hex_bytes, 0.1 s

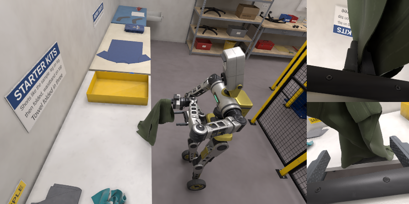R 292 1006 895, -99 7 -10, -10 0 99, 110. L 158 819 889, -98 15 14, -14 0 -99, 4. Base. Camera 2010, 7 68 73, 99 -11 0

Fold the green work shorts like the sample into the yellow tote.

86B80881B80080080000077F81880A800800800F4B800800800
